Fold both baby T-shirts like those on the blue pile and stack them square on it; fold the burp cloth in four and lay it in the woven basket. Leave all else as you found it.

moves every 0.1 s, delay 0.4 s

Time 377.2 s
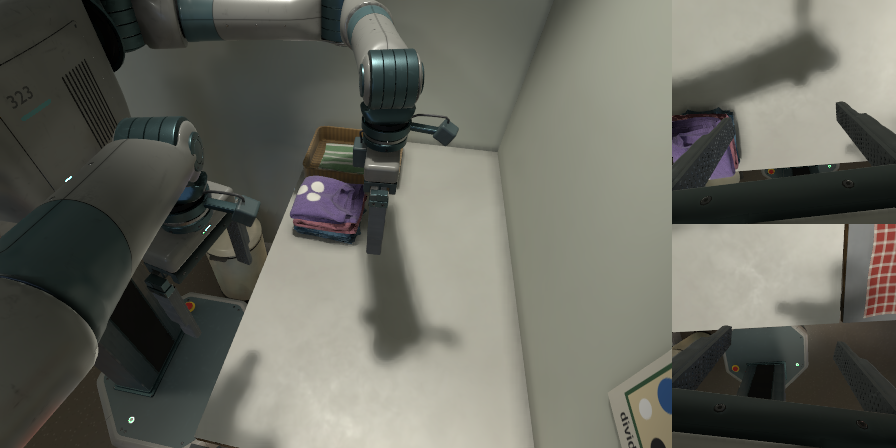C548 R452630331500600500461500408127e445544249 L514630368500600500485500401126e500571452

hold
hold
hold
hold
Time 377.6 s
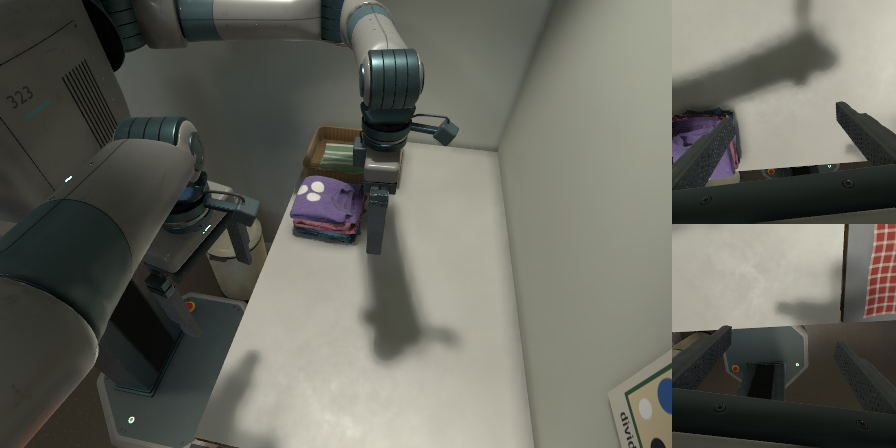C548 R452630331500600500461500408127e445544249 L514630368500600500485500401126e500571452

done
